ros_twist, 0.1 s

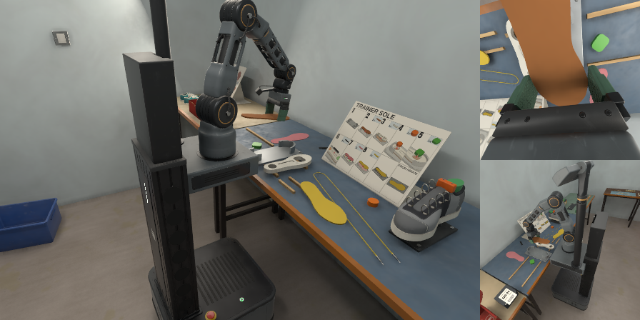R 390 82 209, -18 1 -98, 6 100 0, 87. Base. Camera -367 -874 599, 46 76 -45, 86 -51 1

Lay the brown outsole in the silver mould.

twist: {linear: {x: 0.043, y: 0.009, z: -0.106}, angular: {x: 0.00, y: 0.00, z: 0.00}}
gripper: {position: 0.077}
cmd_vel: {linear: {x: 0.000, y: 0.000}, angular: {z: 0.00}}
